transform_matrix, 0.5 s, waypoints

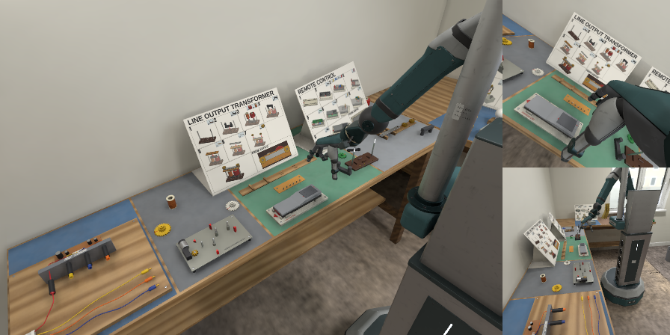R -73 493 166, -21 1 -98, 6 100 0, 72, tips 15 -12 123, 16 105 124, 7 44 74. Base. Camera -697 -16 785, 45 65 -61, 79 -61 -6
matrix: -0.975 0.063 -0.213 -0.073 0.062 0.998 0.014 0.493 0.214 0.001 -0.977 0.166; gripper: 0.072; thumb: 0.015 -0.012 0.123; index: 0.016 0.105 0.124; middle: 0.007 0.044 0.074
base: 0.000 0.000 0.000

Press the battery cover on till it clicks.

done
